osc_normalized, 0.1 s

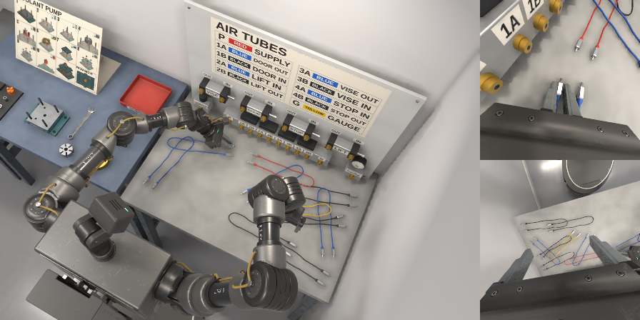R 386 -398 371, 0 0 -100, 0 100 0, 110. L 709 -58 18, 22 -59 -78, -94 -34 0, 12. Base. Camera -97 -449 1692, 41 17 -90, 47 -88 5

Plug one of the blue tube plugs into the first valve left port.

[0.000, 0.000, 0.000, 0.000, 0.000, 0.000, -1.00, -0.019, 0.050, 0.063, -0.008, 0.010, 0.014, 1.00, 0.000, 0.000, 0.000]
